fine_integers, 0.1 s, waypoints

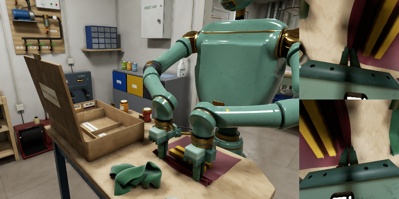R 493 -30 13, 1 0 -100, 100 0 1, 6. L 495 131 13, 1 0 -100, -100 1 -1, 7. Base. Camera 973 405 438, -65 -70 -30, -73 68 1
49326,-2972,1317,22203,22156,158,626,49530,13149,1315,-22094,22275,-107,727,0,0,0

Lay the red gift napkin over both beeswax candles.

49173,-2986,1167,22283,22131,-58,616,49227,13152,1115,-22217,22200,-29,611,-47,-50,7
